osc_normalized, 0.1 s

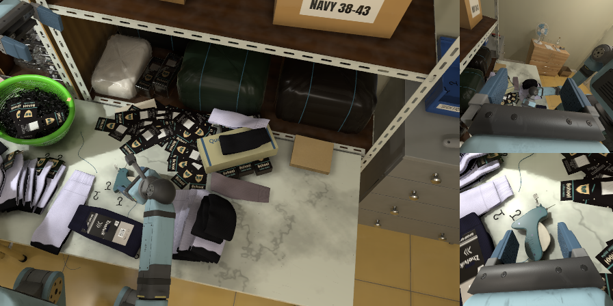R 518 -107 47, 32 69 -65, 91 -42 0, 70. L 609 31 537, -21 -98 -7, -97 20 12, 94. Camera 110 -441 1170, 45 5 -89, 20 -98 4

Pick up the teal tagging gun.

[0.001, 0.012, -0.046, 0.000, 0.000, 0.000, -0.50, 0.000, 0.000, 0.000, 0.000, 0.000, 0.000, -1.00]
